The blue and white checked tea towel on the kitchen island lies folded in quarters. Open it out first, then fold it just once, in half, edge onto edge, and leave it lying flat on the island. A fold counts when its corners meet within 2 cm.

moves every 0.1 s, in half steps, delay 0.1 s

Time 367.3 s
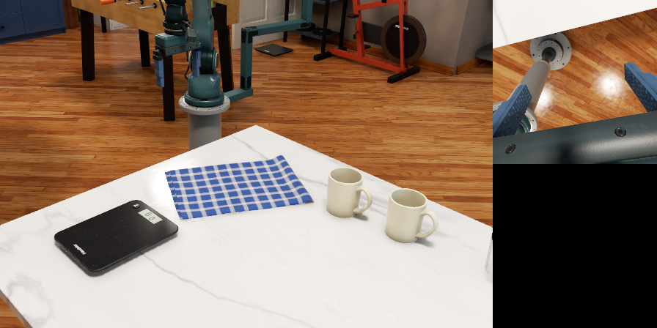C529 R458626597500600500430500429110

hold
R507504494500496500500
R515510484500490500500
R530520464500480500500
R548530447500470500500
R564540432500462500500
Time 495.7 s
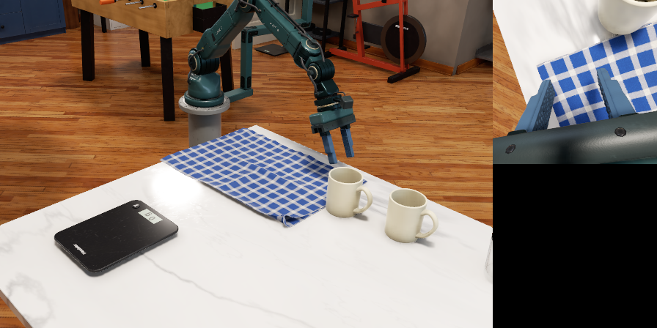C529 R563659550527589463419500441051

R411498436487546495489
R413508431489546496500
R418516429489546496494
R429530422488544498500
R438538419488542498495
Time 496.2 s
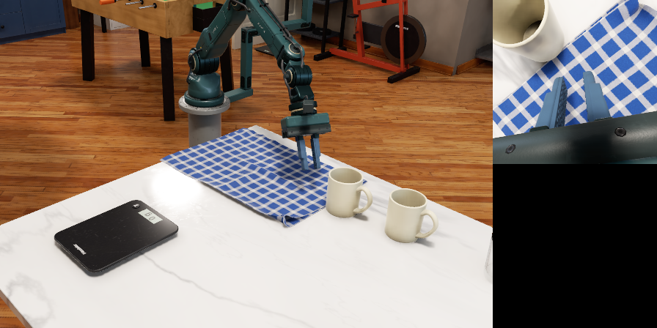C529 R542660535514584448403500475021

R448546423490538498500
R454540429492534499500
R467530447493526502500
R477520464496518500500
R489510483
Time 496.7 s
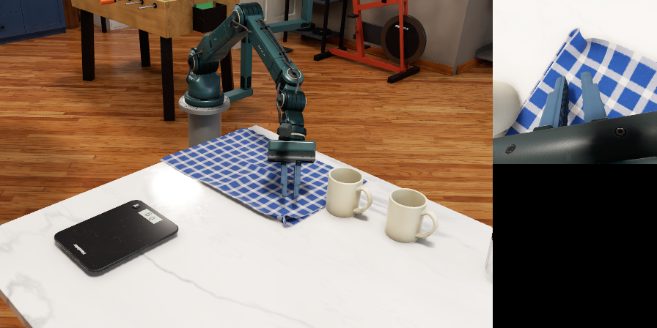C529 R530669518497580440400500505016

R494504493498504499497
R498500499498500499497
R500500500
R502500501500500500500
hold
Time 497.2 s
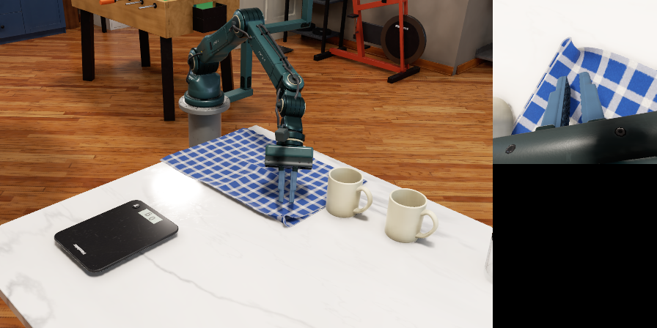C529 R528670515495579439400501509013

hold
hold
R500510489499500502500
R498518478497500501500
R497522469495500502500
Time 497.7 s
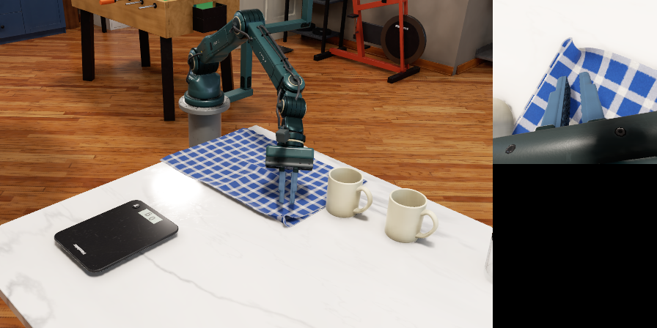C529 R529671514495579439400500509013

R497516467
R498508465496498500500
R496504464496498500500
R496500464494500500500
R497502467494500500500
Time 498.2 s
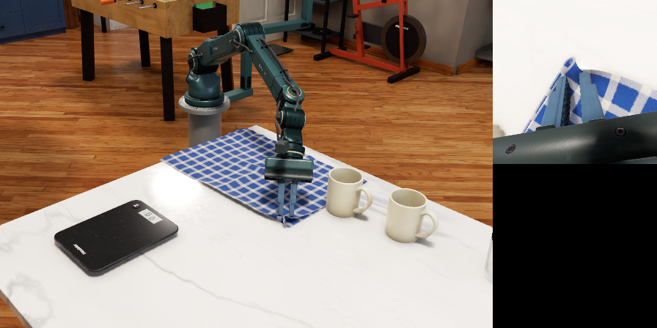C529 R528674506494576436400500508013

R498500465494500500500
R496500464493500502500
R496500464493500502500
R496500466494500500500
R497496467494500500500
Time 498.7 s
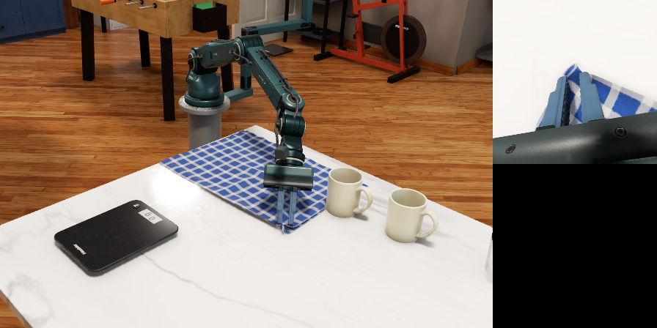C529 R527674498494573432400500508013

R498488471494500500500
R501468481
R500452494496500500500
R502440518502500501500
R504444540506500500500
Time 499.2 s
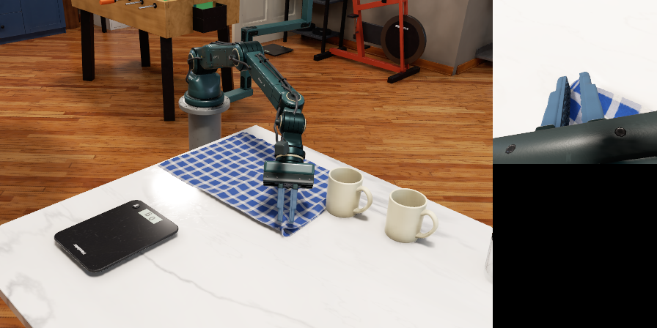C529 R527667493494570429400500508013

R506452547509500499500
R505470538509500499500
R501484520
R499494508
hold
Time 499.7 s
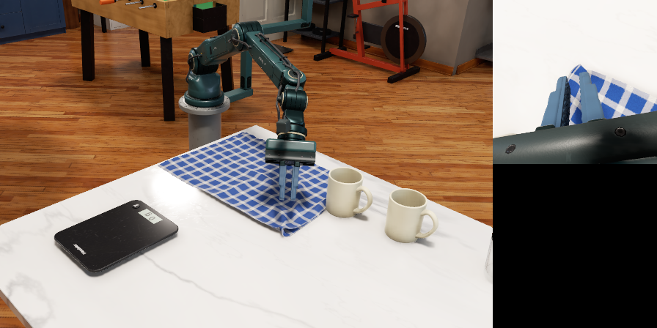C529 R527659501494574433400500508013

R500500500
hold
R497498507502498501505
R490492520504496500500
R479480539511492500516
R469470561517488500500
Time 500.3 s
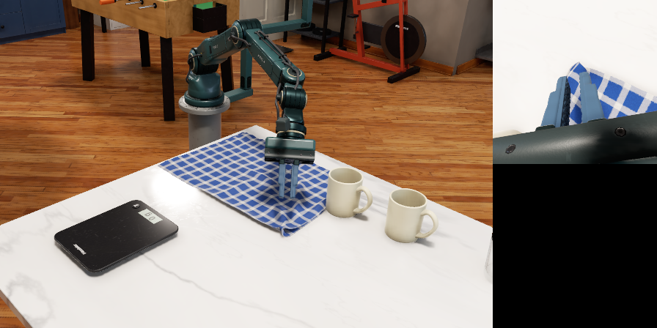C529 R527658503495575434400500507013

R458462584522484500521
R451458603525478501500
R444458614531474503513
R446464621535468504500
R446470621534466506513
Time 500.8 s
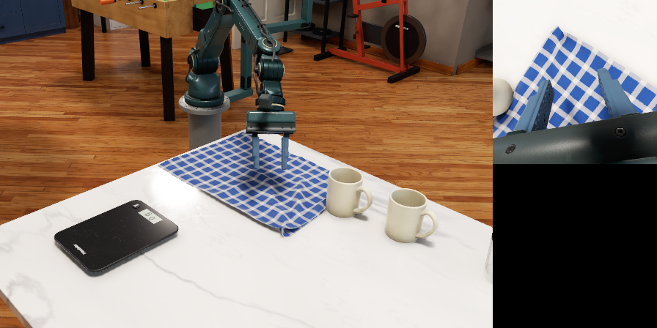C529 R517650523503585448400499492055

R445474624533464508500
R447476623533464508512
R447480625533464508500
R445486623531464509510
R440494625526464512500
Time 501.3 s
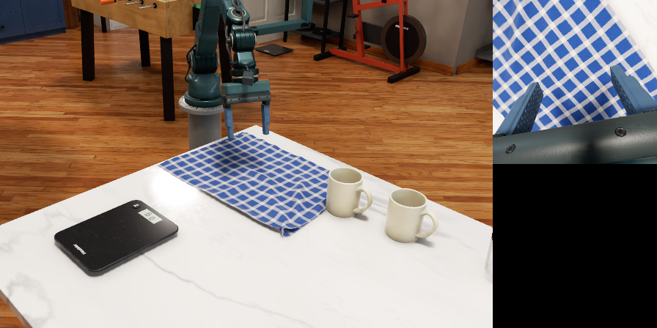C529 R504643552509596473407499464080

R441500623523464513510
R440506621521466512500
R443508613519468511507
R445508606517470511500
R458506584514476509503
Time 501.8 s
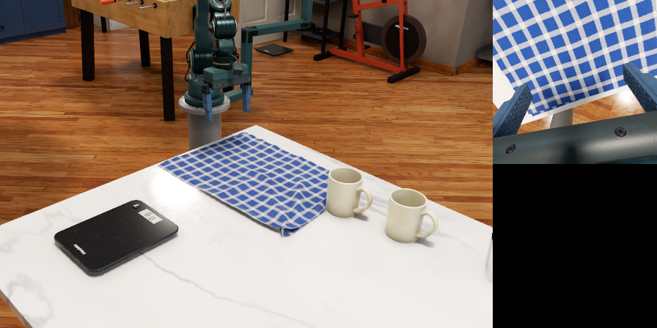C529 R490643581505600493421500439107

R471504560508484507500
R483502534505490504500
hold
hold
hold
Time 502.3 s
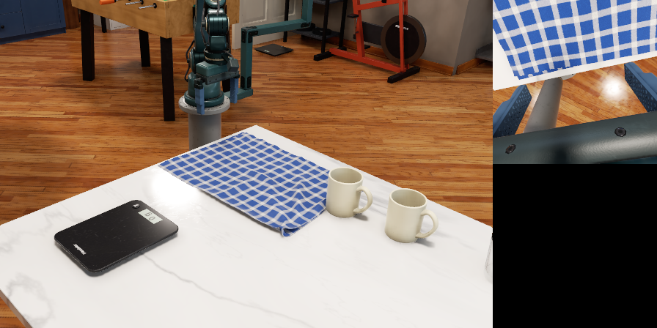C529 R484644594500600500430500429110

hold
hold
hold
hold
hold
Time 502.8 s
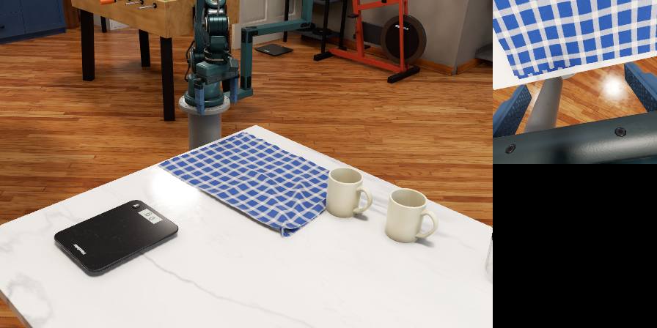C529 R484644594500600500429500429110

hold
hold
hold
hold
hold
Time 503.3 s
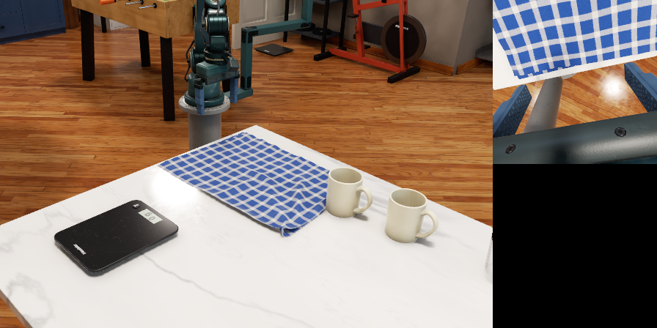C529 R484644594500600500429500429110

done
